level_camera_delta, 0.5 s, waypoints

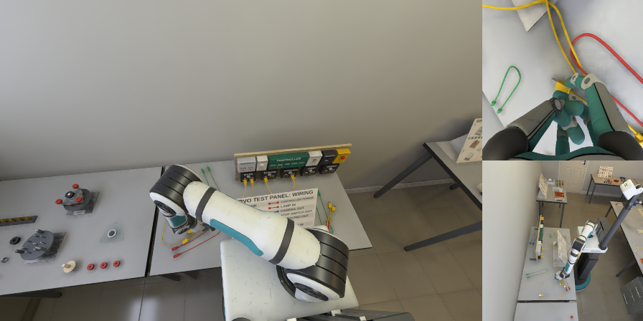R -186 1025 355, 28 89 36, -91 37 -19, 25, tips 0 32 87, 19 -6 146, -2 -9 125, -12 17 147, 17 5 104. Base. Camera 1848, 0 80 60, 100 0 0

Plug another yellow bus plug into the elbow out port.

R499505499500500500499t500497512i486504496m490493483r508489497l502502491 B500500500
